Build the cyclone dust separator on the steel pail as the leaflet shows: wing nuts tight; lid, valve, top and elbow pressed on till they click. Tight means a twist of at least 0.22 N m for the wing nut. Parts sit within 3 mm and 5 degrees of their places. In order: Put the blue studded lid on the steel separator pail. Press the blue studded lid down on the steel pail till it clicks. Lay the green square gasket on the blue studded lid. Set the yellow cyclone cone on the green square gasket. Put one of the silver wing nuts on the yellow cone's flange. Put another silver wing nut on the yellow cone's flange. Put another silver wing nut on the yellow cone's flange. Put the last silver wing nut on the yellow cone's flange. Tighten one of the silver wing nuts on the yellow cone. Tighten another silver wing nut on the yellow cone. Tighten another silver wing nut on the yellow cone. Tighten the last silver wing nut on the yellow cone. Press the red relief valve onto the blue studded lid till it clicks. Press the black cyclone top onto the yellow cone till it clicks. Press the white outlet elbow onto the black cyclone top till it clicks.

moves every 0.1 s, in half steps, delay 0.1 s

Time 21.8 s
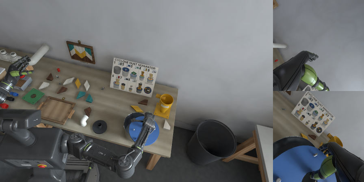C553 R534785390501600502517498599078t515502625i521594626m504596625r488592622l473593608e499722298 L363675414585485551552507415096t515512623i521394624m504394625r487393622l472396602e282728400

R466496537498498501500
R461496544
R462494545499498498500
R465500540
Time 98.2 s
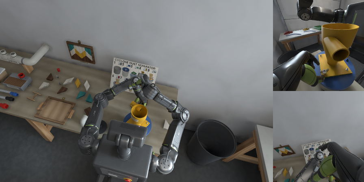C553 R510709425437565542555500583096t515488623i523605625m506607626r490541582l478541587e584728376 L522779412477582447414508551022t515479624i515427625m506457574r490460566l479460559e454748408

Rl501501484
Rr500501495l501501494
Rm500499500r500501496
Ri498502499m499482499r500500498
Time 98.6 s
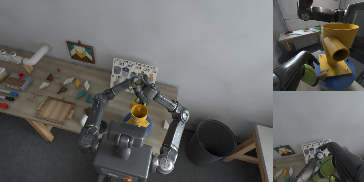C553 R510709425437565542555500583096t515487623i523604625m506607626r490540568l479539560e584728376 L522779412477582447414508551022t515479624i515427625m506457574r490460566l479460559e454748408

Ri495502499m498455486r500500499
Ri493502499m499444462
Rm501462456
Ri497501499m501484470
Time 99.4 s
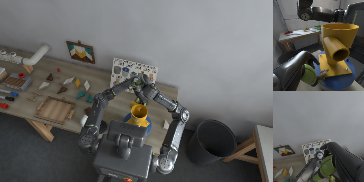C553 R510709425437565542555500583072t515488623i515605624m506544576r490540567l479539559e584728376 L522779412477582447414508551022t515479624i515427625m506457574r490460566l479460559e454748408

hold
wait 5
R512510503500504500500t500505501i500494502 L487490506
R529524508499510498500t500511502i500488502 L471480518
R546540517498516497500t500514501i500483501 L449474530
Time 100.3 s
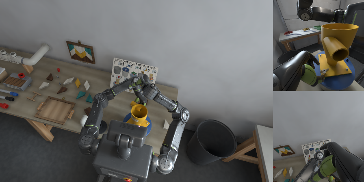C553 R511710425437565543556500583070t516489623i515604624m506544574r490540567l479539559e585729376 L521778412477582447414508551022t515479624i515427625m506457574r490460566l479460559e453748408

R557552521498520497500t500513500 L432472536
R565566525496524498500t500510500i500489500 L415476534e453484501
R565572528495526497500t499512500i499487500 L405486521e440492501
R563578529495528497500t500513500i500487500 L404500491e413506492
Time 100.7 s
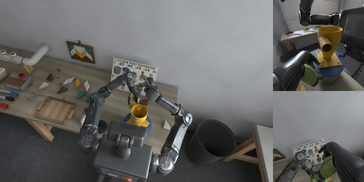C553 R523721430445567550567500574044t516505625i515586625m506544574r490540567l479539559e591736373 L508773420477582447414509550022t515479624i515427625m506457574r490460566l479460559e446745409

R561580529495528497500t500510500i500488500 L412514462
R557584527495528497500t500509500i500495500 L427522446
R555586528495528497500t500509500i500495500e519540485 L443522443
R553590529493528498500t500501499i500495499r500500499e513534487 L463518456
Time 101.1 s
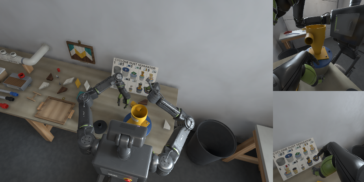C553 R537739437458570557581501558024t515519625i515572626m506544574r490540567l479539559e597746370 L489776415477582448414508551022t515479624i515427625m506457574r490460566l479460559e425748406

R553590529493530498500t501512497i502482496m500500498r500500497l500500498 L478510472
R552588530493528498500t500505499i500495499m501500500r500500499l500499500 L490504485
R552592530493528498500t501517496i502488496m500500498r500500498l500500499
R551588529494528499500t499499501i499503501m500500501r500500501l500500501
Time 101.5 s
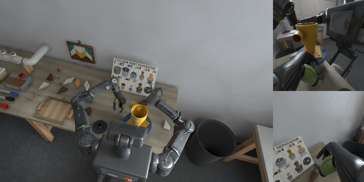C553 R549759444471574561592502540007t516529623i516559623m506544573r490540565l479539558e599754367 L483779408477582447414509551022t515479624i515427625m506457574r490460566l479460559e416751402

R551590529494530499500t499494502i498508502e490534497
R551588529495528497500i498510503m500500502e487530500
R549588527495528497500t500496501e482528504
R548588528494528499500
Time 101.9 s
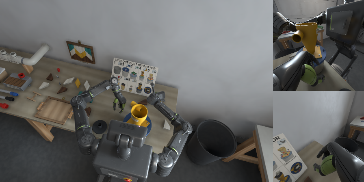C553 R560779451485577563598502520012t515527624i515565625m506544574r490540566l478539559e597762366 L483779408477582447414509551022t515479624i515427625m506457574r490460566l479460559e416751402

R551590529494528499500
R551590529493528498500
R551586529493528498500
R547582527496526498500e453516521
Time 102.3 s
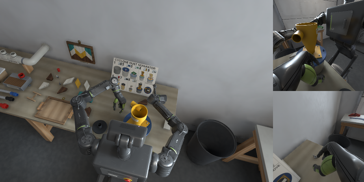C553 R571798458499580560600502499014t515526624i515567625m506544574r490540566l478539559e591768368 L483779408477582447414509551022t515479624i515427625m506457574r490460566l479460559e416751402

R539572523497524500500
R528550516497518500500
R517530509497510500500
R510512503
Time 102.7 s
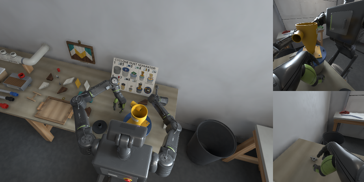C553 R580815463510582557598500482014t515526624i515567625m506544574r490540566l478539559e582771371 L483779408477582447414509551022t515479624i515427625m506457574r490460566l479460559e416751402

R504504499500502500500
hold
hold
hold
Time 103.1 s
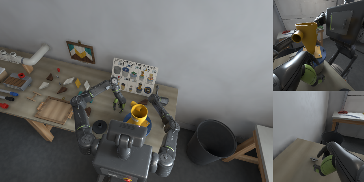C553 R581817464512582556598500480014t515526624i515567625m506544574r490540566l478539559e580772372 L483779408477582447414509551022t515479624i515427625m506457574r490460566l479460559e416751402

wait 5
R512508499
R523520500
R528530501
R526536500
